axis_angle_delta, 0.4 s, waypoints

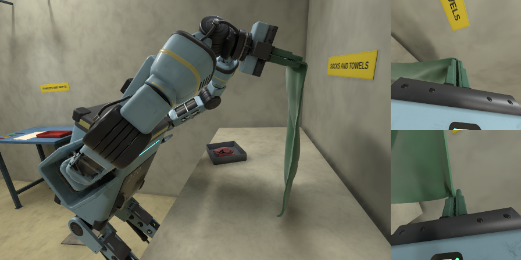R 689 -125 1333, 91 24 -34, 35 0 94, 3. L 688 136 1352, 91 -25 -33, 14 -57 81, 3. Base. Camera 595 -671 1326, -29 92 -28, 96 28 -9

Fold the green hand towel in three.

right position: 0.0 0.0 0.0; rotation: -0.23 -0.95 0.20 0.2; gripper: 0.0
left position: 0.0 0.0 0.0; rotation: 0.54 -0.54 0.64 0.1; gripper: 0.0
base: 0.0 0.0 0.0
